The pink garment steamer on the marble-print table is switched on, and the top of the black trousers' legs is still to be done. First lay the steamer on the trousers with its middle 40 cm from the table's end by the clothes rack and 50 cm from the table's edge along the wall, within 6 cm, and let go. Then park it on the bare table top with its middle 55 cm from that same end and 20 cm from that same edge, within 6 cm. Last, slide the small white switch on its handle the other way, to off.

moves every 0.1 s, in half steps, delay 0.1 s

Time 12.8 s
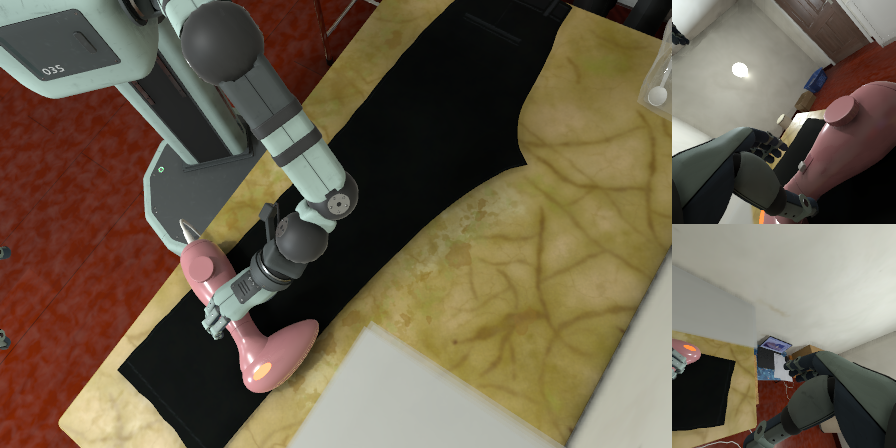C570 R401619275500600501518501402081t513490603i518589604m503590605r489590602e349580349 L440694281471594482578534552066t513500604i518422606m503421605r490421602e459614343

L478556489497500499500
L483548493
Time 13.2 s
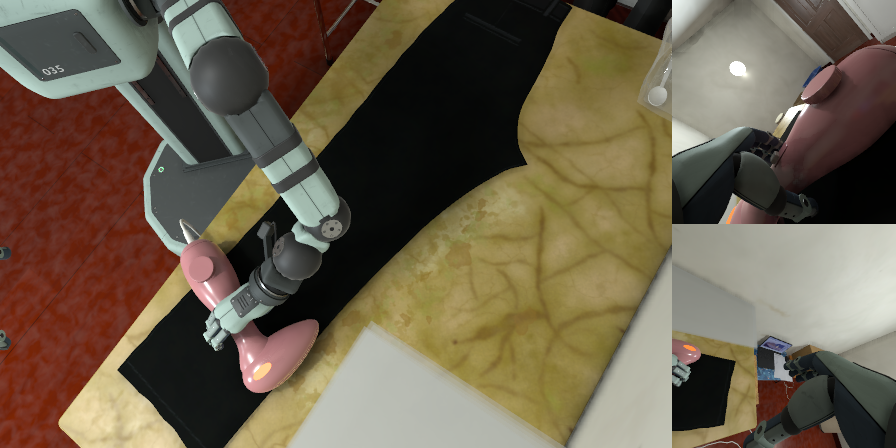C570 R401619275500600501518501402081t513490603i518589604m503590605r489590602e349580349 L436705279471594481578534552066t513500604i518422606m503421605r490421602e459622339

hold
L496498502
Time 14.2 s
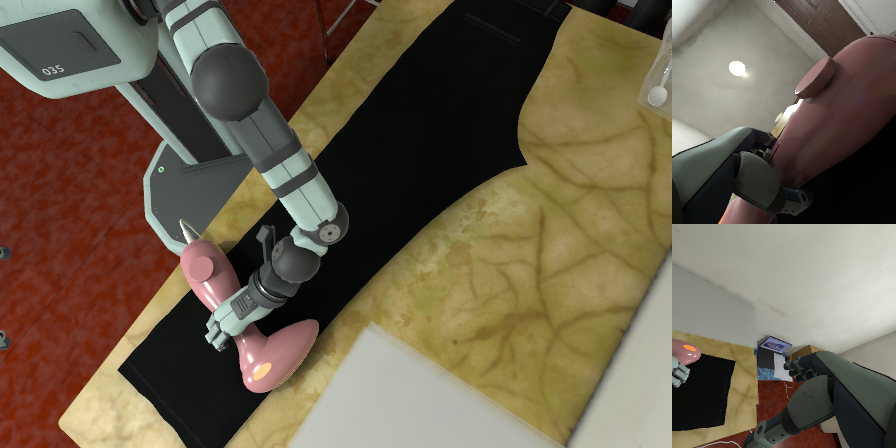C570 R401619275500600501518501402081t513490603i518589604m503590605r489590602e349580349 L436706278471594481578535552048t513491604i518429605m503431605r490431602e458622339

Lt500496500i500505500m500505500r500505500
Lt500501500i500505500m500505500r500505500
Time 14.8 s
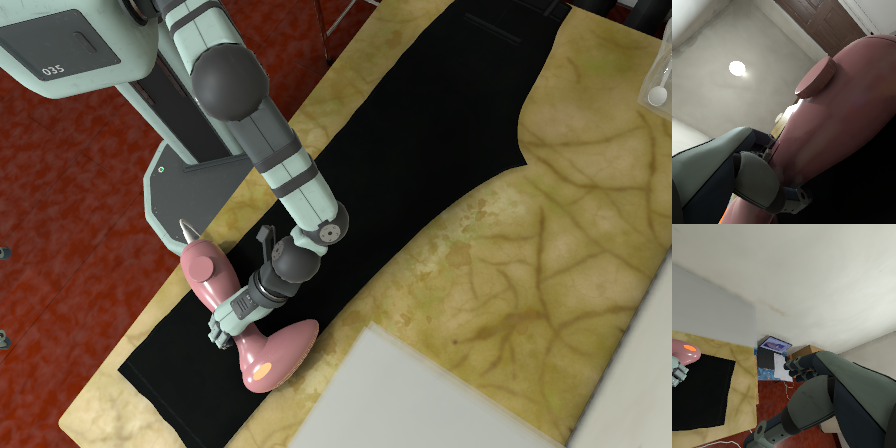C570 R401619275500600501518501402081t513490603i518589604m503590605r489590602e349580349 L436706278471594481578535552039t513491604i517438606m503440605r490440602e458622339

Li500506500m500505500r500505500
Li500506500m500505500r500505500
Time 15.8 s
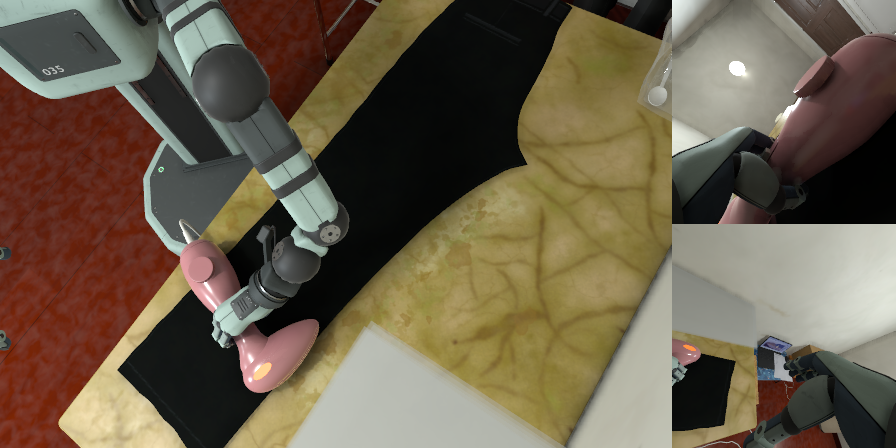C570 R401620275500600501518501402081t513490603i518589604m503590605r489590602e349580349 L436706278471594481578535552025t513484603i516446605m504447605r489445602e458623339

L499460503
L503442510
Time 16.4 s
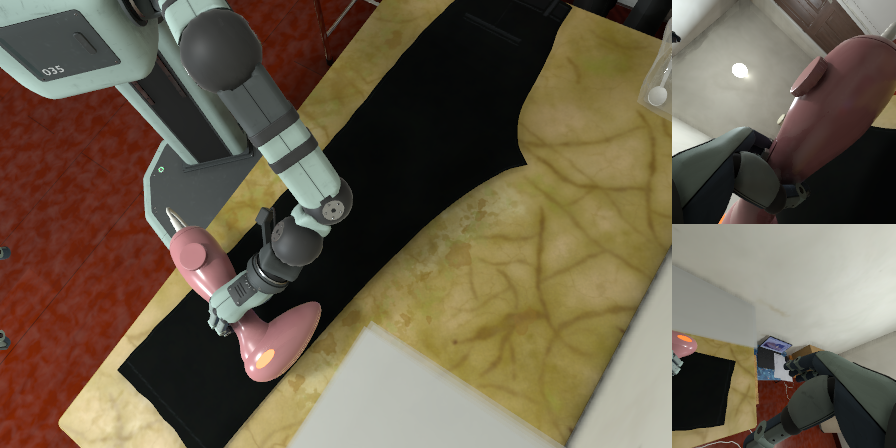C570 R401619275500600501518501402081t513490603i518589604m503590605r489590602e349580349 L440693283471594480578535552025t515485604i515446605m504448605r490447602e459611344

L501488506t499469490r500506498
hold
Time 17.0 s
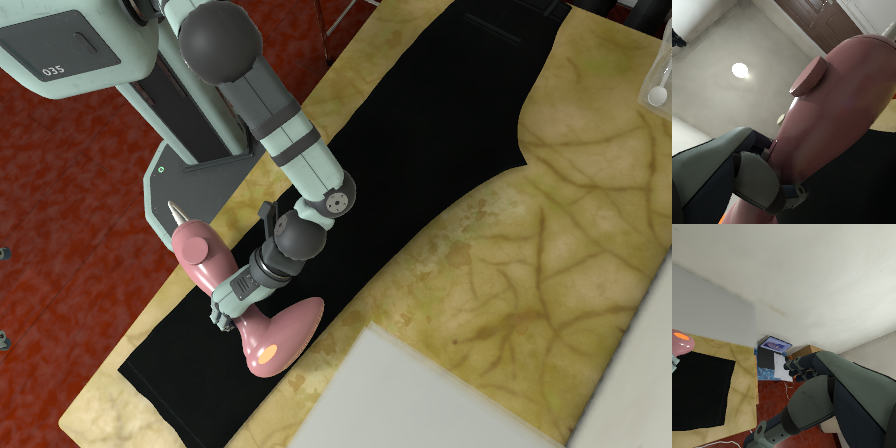C570 R401619275500600501518501402081t513490603i518589604m503590605r489590602e349580349 L440692283471594481578535552025t514485603i515446605m504448605r489447602e459610344

L498492505
Lt499469491i502521492
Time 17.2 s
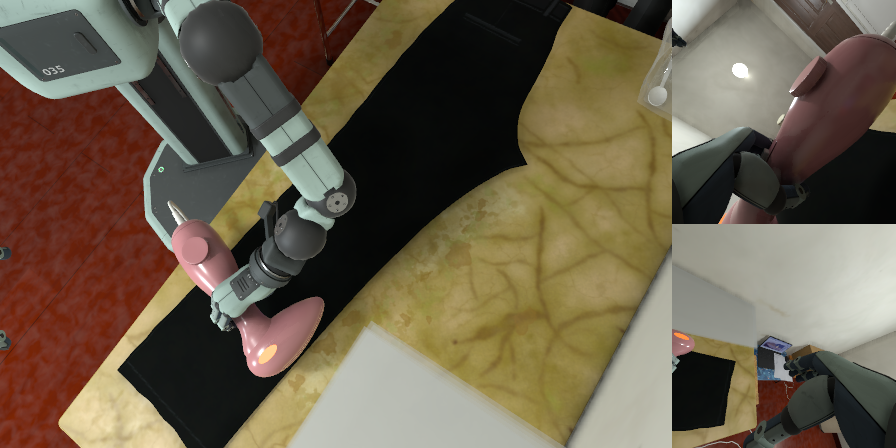C570 R401620275500600501518501402081t513490603i518589604m503590605r489590602e349580349 L440692283471594481578535552025t514485603i515446605m504448605r489447602e459610344

hold
hold
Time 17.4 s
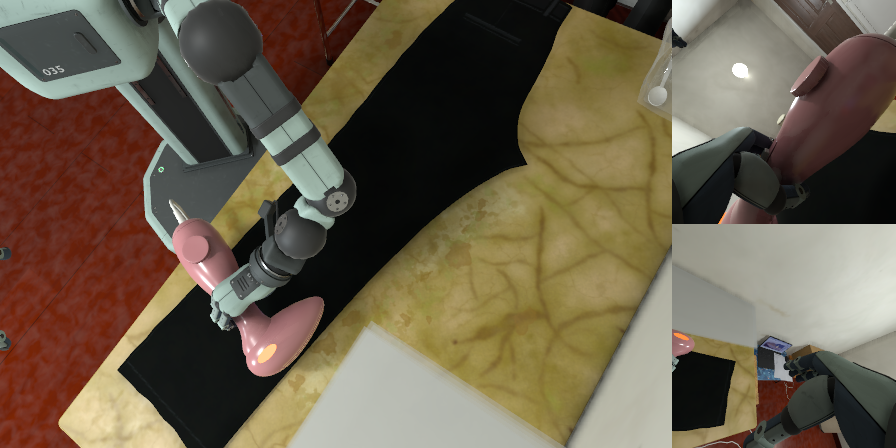C570 R401619275500600501518501402081t513490603i518589604m503590605r489590602e349580349 L440692283471594481578535552025t513485603i519447605m504447605r489446603e459610344

L512492519501494497500i498519492r501508497
L529492539501484497500
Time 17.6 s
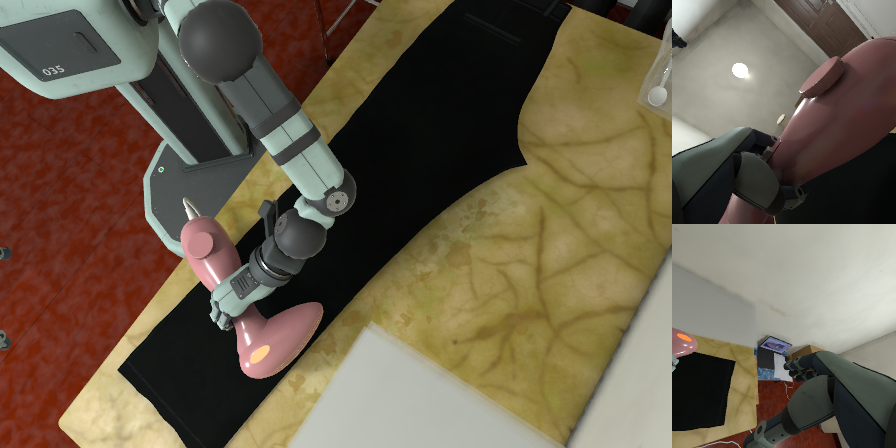C570 R401620275500600501518501402081t513490603i518589604m503590605r489590602e349580349 L441692284472594481577534553025t511485603i520447605m504447605r489445603e459609344

L550492562499474498500
L563494577499468498500
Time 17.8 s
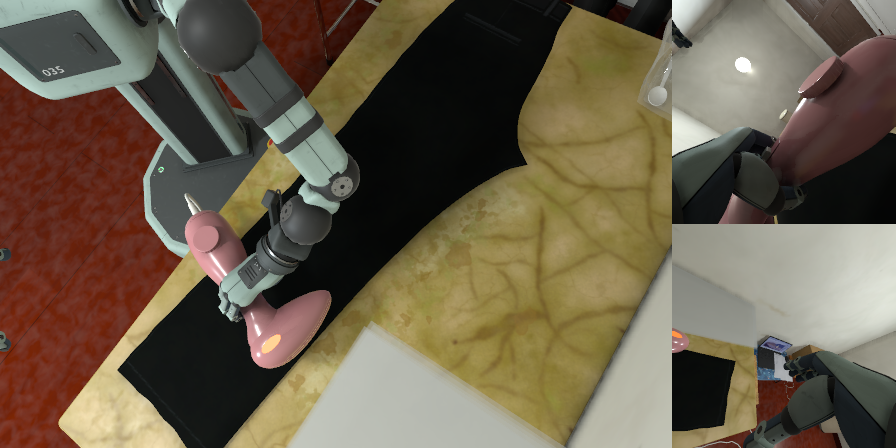C570 R401620275500600501518501402081t513490603i518589604m503590605r489590602e349580349 L446692290474594478572534560025t511485603i519447605m504447605r489445603e461605348

L571494584500464500500
L572494586500464500500
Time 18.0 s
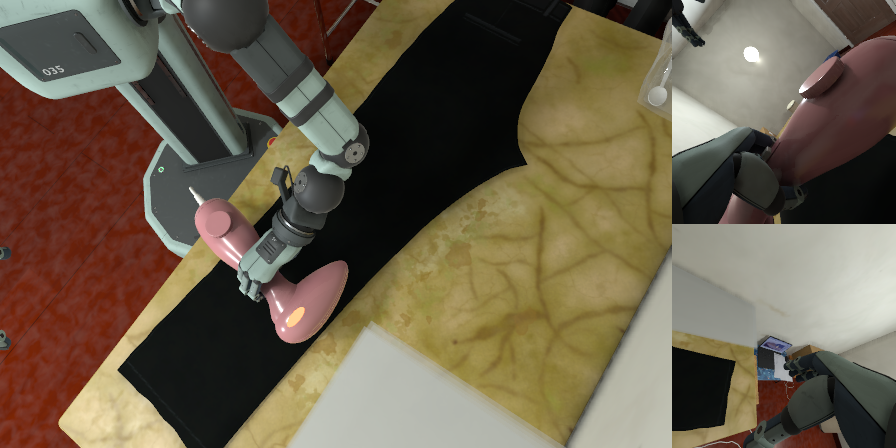C570 R402619275500600501518501402081t513490603i518589604m503590605r489590602e349580349 L454692298477594475564534569025t511485603i519447605m504448605r489445603e464602352

L572494586502464499500
L572494586501462497500e544482558
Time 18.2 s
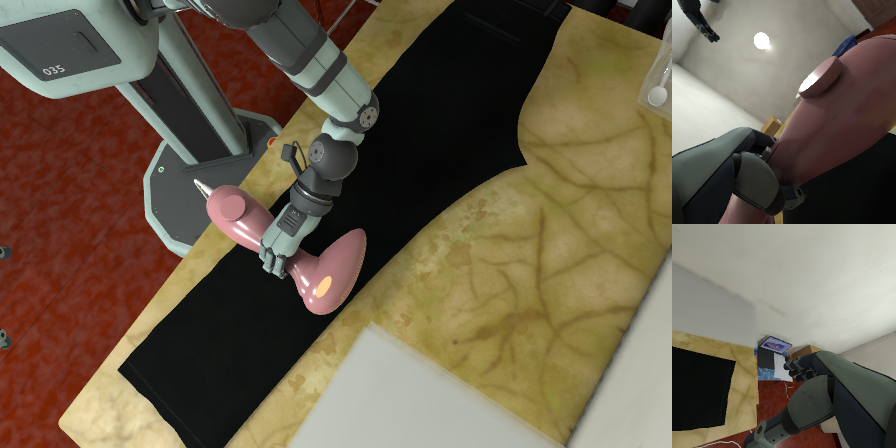C570 R402620275500600501518501402081t513490603i518589604m503590605r489590602e349580349 L462692307480594472554534577025t511485603i519447605m504448605r489445603e469599358

L570492585501462497500t503469491e548484570
L570494585502464499500
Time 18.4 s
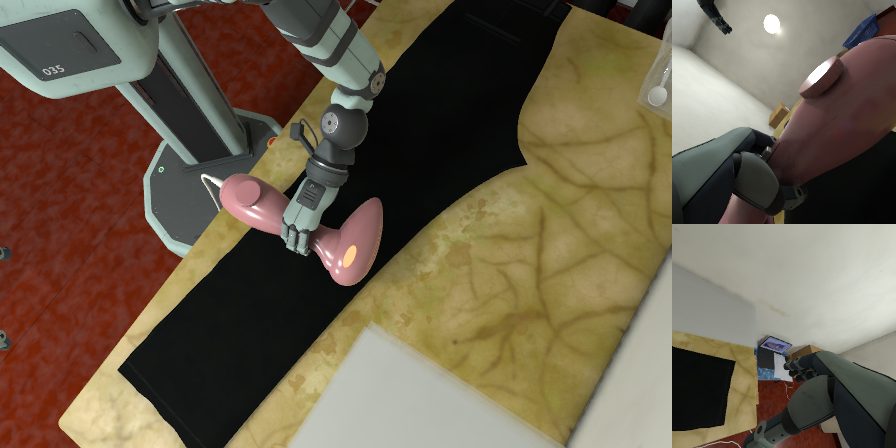C570 R401620275500600501518501402081t513490603i518589604m503590605r489590602e349580349 L471692316485594469542534584025t511485603i519447605m504448605r489445603e474597365

L569494584502464499500
L569494584500464500500
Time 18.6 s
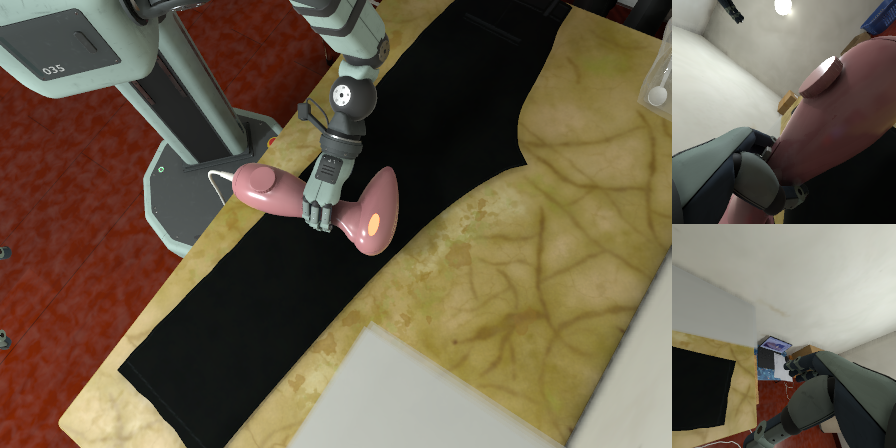C570 R402619275500600501518501402081t513490603i518589604m503590605r489590602e349580349 L479692324489594468531534589025t512485603i519447605m504448605r489446602e478596371

L569494584500464500500
L571494583501464497500e526500563
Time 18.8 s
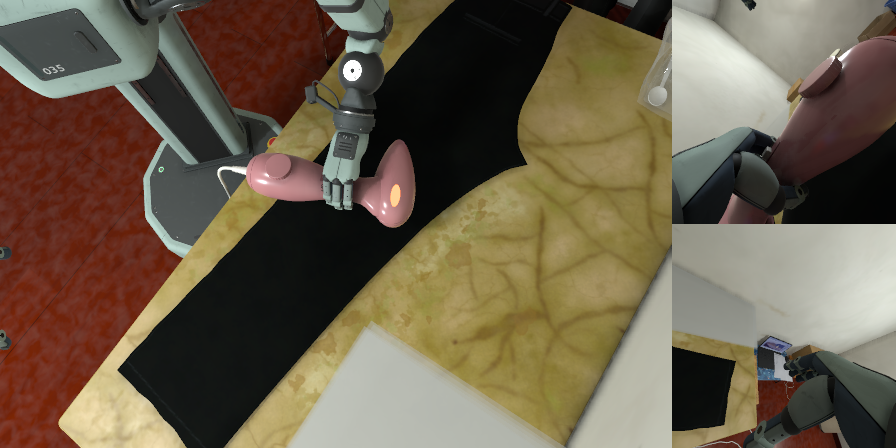C570 R402620275500600501518501402081t513490603i518589604m503590605r489590602e349580349 L484692331492594466522535591025t512485603i519447605m504448605r489446602e480596375

L571494584502462499500e526500570
L571494584502462499500e521506561
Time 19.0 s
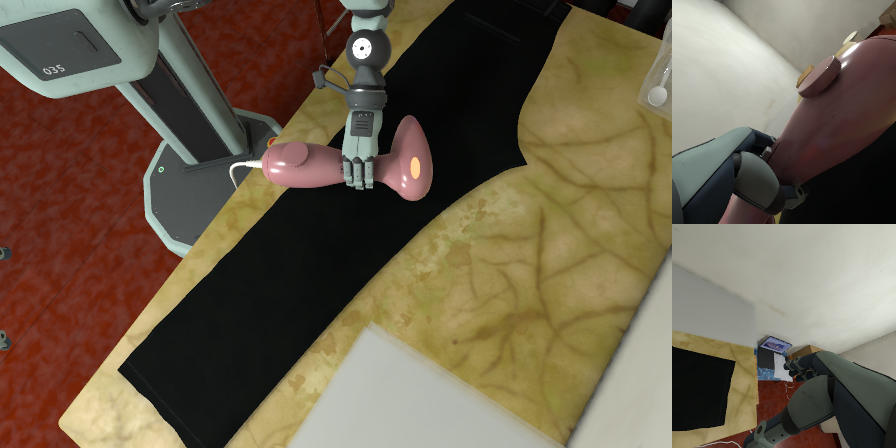C570 R402620275500600501518501402081t513490603i518589604m503590605r489590602e349580349 L495692341498594465506535594025t512485603i519447605m504448605r489446602e484596385

L571494584502464499500
L573494584502462499500
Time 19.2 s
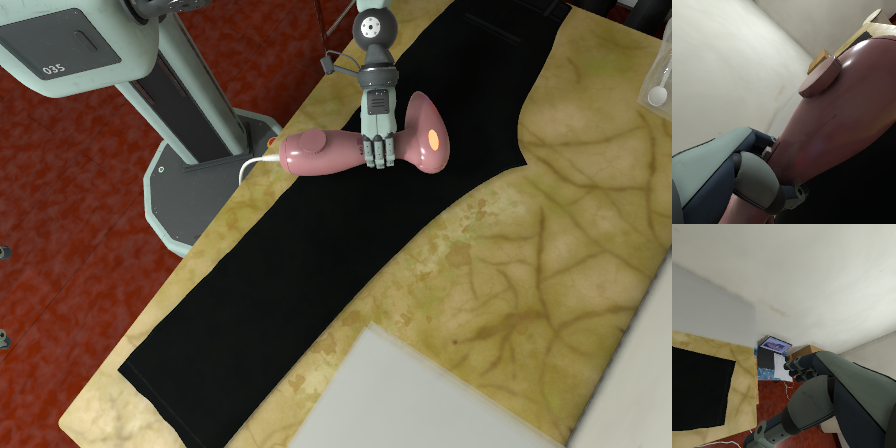C570 R402619275500600501518501402081t513490603i518589604m503590605r489590602e349580349 L501692348501594465496535594025t512485603i519447605m504448605r489446602e485597388

L572494582502462499500t503469491
L570500581501462497500
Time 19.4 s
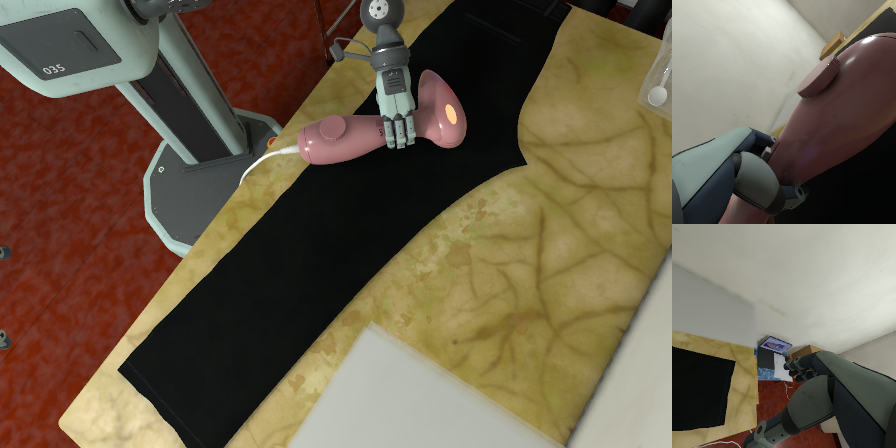C570 R401620275500600501518501402081t513490603i518589604m503590605r489590602e349580349 L511692359507594466480534592025t512485603i519447605m504448605r489446602e487598394

L561516574501468497500
L550532562502472499500
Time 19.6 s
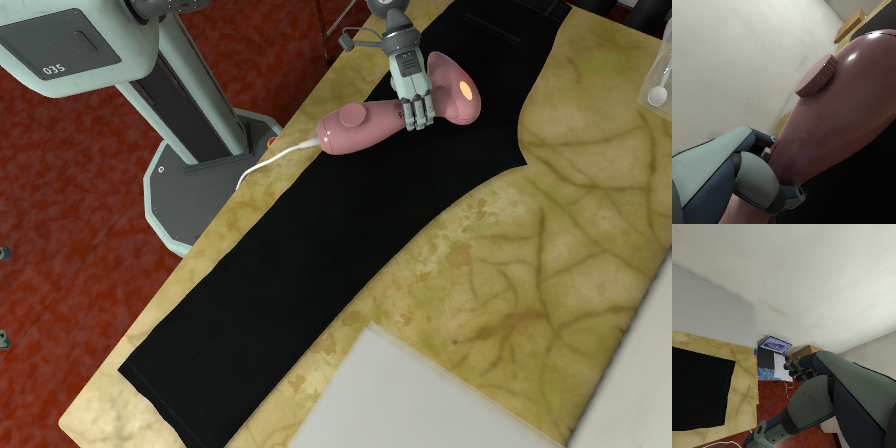C570 R401619275500600501518501402081t513490603i518589604m503590605r489590602e349580349 L516693365511594467472535589025t513485603i519447605m504448605r489446603e488599396

L528544535502484499500
L509548513e523548510
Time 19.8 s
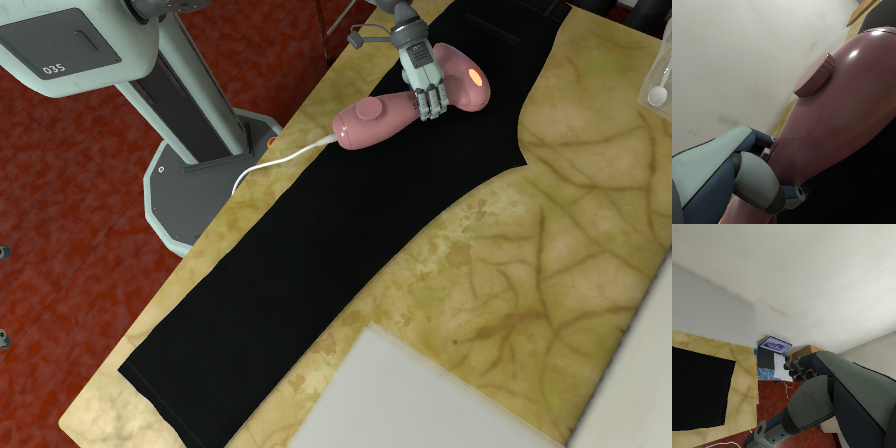C570 R402619275500600501518501402081t513490603i518589604m503590605r489590602e349580349 L522698371513594468464534587025t513485603i519447605m504448605r489446603e491603400

L499538503
L496520500
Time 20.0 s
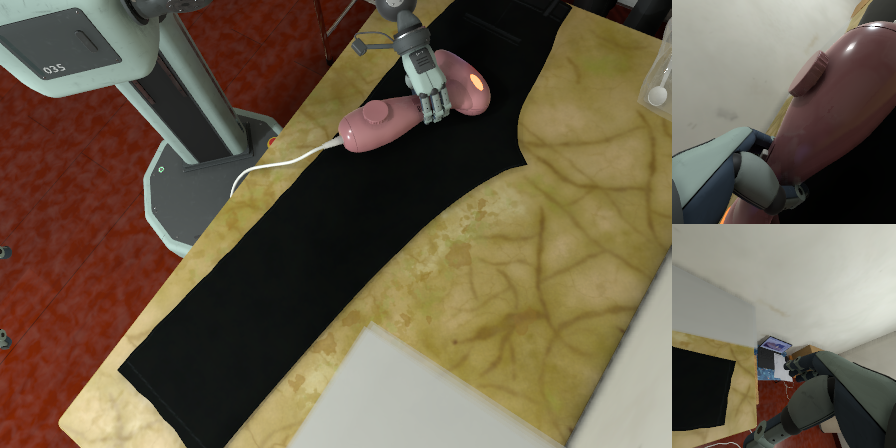C570 R402620275500600501518501402081t513490603i518589604m503590605r489590602e349580349 L522705371513594468463534586024t513485603i519447605m504448605r489446603e495610401

L496506502
hold
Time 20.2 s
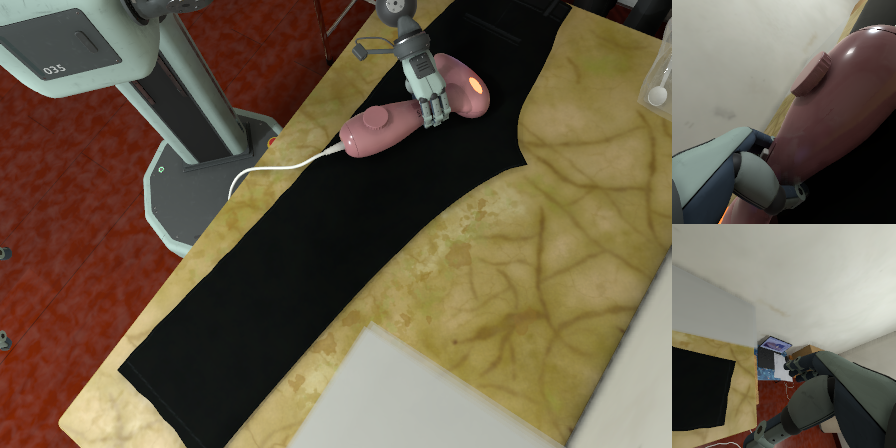C570 R402620275500600501518501402081t513490603i518589604m503590605r489590602e349580349 L522706371514594468463534586024t513485603i519447605m504448605r489446603e495611402

L496496502
hold
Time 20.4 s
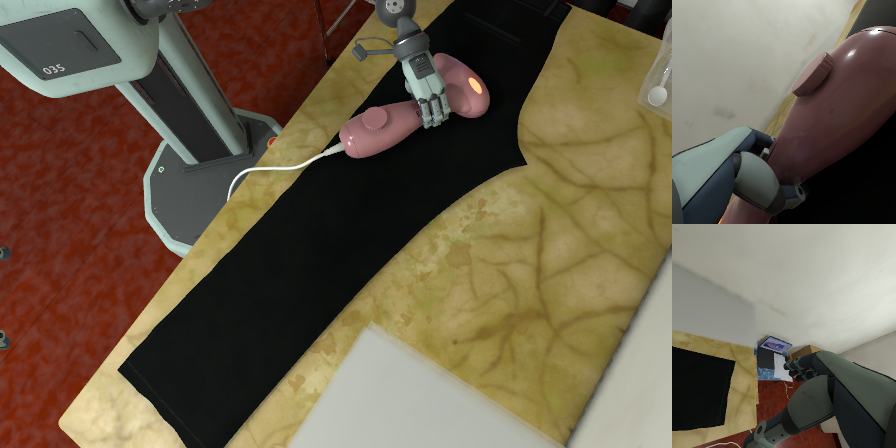C570 R401619275500600501518501402081t513490603i518589604m503590605r489590602e349580349 L522706371514594469463534587024t513485603i519447605m504448605r489446603e495611402

Lt503470491i498518493r501509496
hold
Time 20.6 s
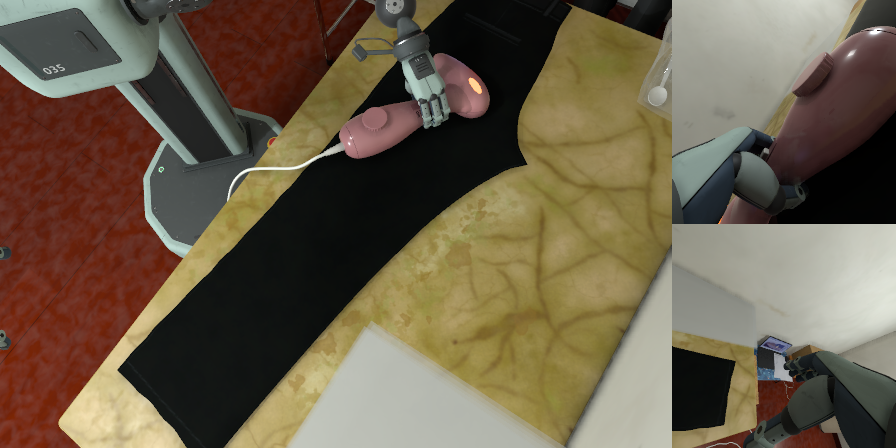C570 R402619275500600501518501402081t513490603i518589604m503590605r489590602e349580349 L522706371514594469463534587024t513485603i518447605m504448605r490446603e495611402

L496498502
L498502501t502480496i499512496m500507497r501506498
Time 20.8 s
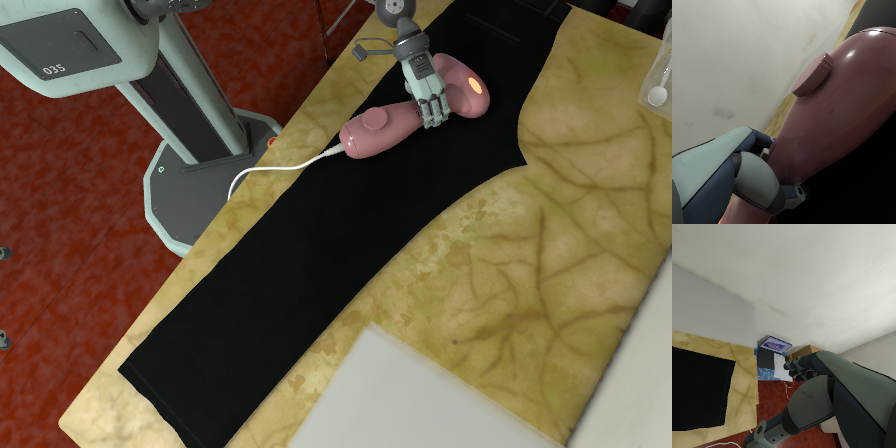C570 R401620275500600501518501402081t513490603i518589604m503590605r489590602e349580349 L522706371514594469464534587024t513485603i517447605m504448605r490446602e495611402

L499502503500498500500t500495499i500503499m500502499r500501500
Lt500501500i501500500m500499500r500499500
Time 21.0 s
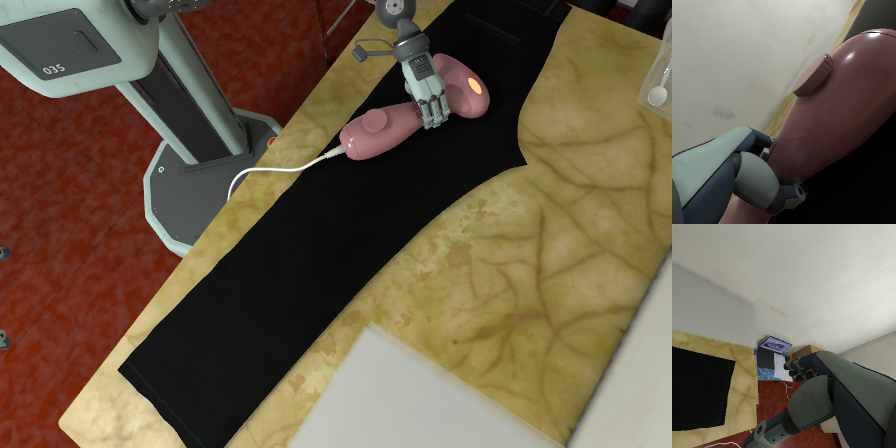C570 R401619275500600501518501402081t513490603i518589604m503590605r489590602e349580349 L522706371514594469464534587026t513486603i517446605m504448605r490446603e495611402

Li501500500
Lt501500500i500500499m500499500r500499500
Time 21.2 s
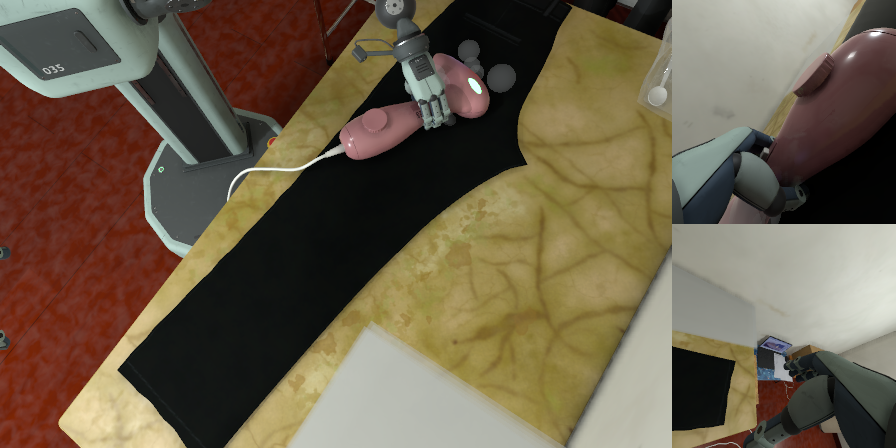C570 R401619275500600501518501402081t513490603i518589604m503590605r489590602e349580349 L522706371514594469463534587029t513487603i518445605m504446605r490444603e495611402

Lt501500500i500499500m500499500r500499500
Lt500503500i500497500m500496500r500496500
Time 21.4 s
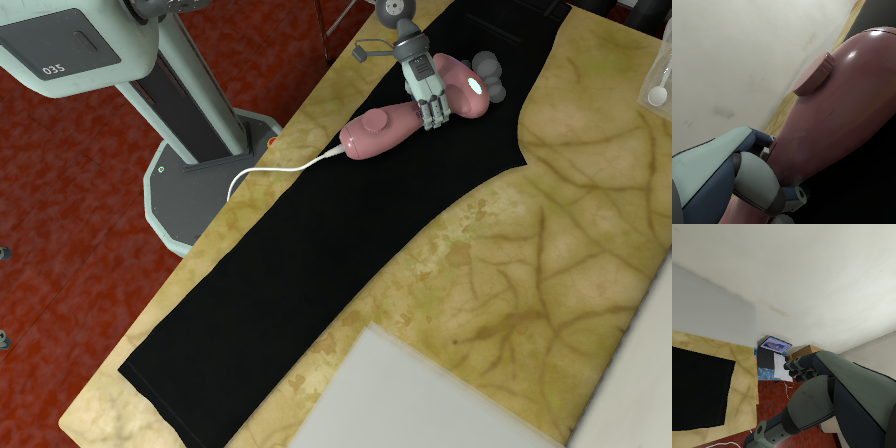C570 R401620275500600501518501402081t513490603i518589604m503590605r489590602e349580349 L522707371514594469463534586029t513487603i518445605m504446605r490444603e495612402

Lt500507501i500489501m500490500r500491500
Lt499509501i499484500m500486500r500487500
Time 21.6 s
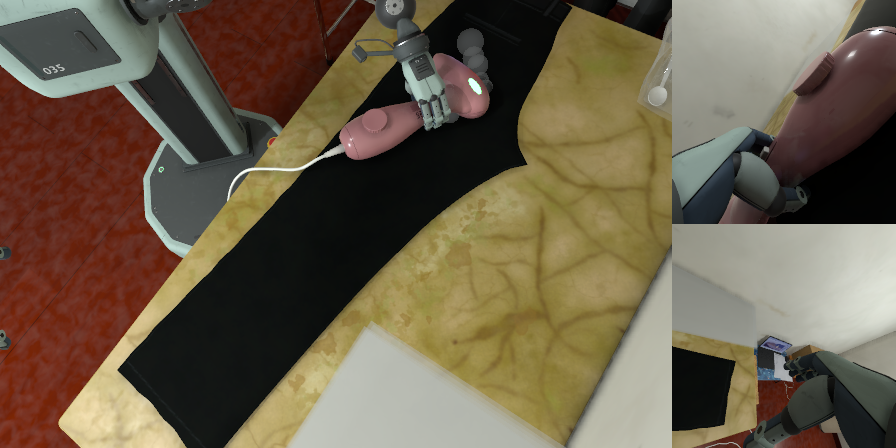C570 R401620275500600501518501402081t513490603i518589604m503590605r489590602e349580349 L522707371514594469463534586033t513489603i518443605m504444605r490442603e495612402

Lt500510501i499485500m500485500r500486499
Lt500509501i500488500m499486500r500488499
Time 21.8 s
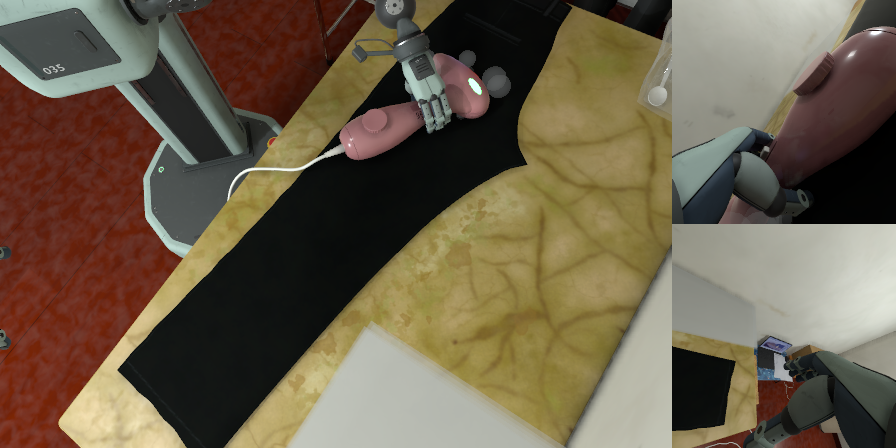C570 R401619275500600501518501402081t513490603i518589604m503590605r489590602e349580349 L522707371514594469463534586048t513494604i518432605m504434605r490433603e495612402

Lt500506500i500494500
Lr500496500
